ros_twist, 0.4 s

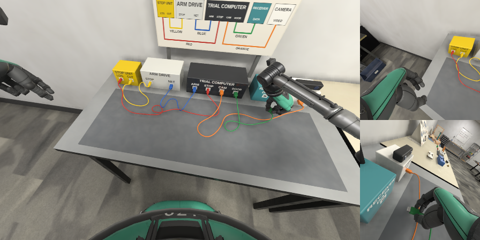R 521 -412 56, 14 -3 -99, -28 -96 -1, 9, tips 14 34 125, 24 59 126, 6 56 125, -10 43 56, -22 42 51. L 424 400 239, 4 -32 -95, -69 -69 21, 20, tips 15 -29 124, 24 -64 126, 6 -64 125, -10 -40 66, -21 -39 60. Base. Head 0 49. Camera 114 0 527, 59 0 -80, 0 -100 0

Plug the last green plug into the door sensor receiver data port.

right_twist: {linear: {x: 0.102, y: -0.019, z: -0.011}, angular: {x: -0.01, y: -0.01, z: -0.12}}
right_gripper: {position: 0.000}
right_thumb: {thumb_x: 0.001, thumb_y: 0.012, thumb_z: -0.006}
right_index: {index_x: -0.002, index_y: -0.005, index_z: -0.002}
right_middle: {middle_x: -0.001, middle_y: -0.004, middle_z: -0.003}
right_ring: {ring_x: 0.000, ring_y: 0.000, ring_z: 0.000}
right_little: {little_x: 0.000, little_y: 0.000, little_z: 0.000}
left_twist: {linear: {x: 0.000, y: 0.000, z: 0.000}, angular: {x: 0.00, y: 0.00, z: 0.00}}
left_gripper: {position: 0.020}
left_thumb: {thumb_x: 0.000, thumb_y: 0.000, thumb_z: 0.000}
left_index: {index_x: 0.000, index_y: 0.000, index_z: 0.000}
left_middle: {middle_x: 0.000, middle_y: 0.000, middle_z: 0.000}
left_ring: {ring_x: 0.000, ring_y: 0.000, ring_z: 0.000}
left_little: {little_x: 0.000, little_y: 0.000, little_z: 0.000}
cmd_vel: {linear: {x: 0.000, y: 0.000}, angular: {z: 0.000}}
head: {pan: 0.00, tilt: 0.00}
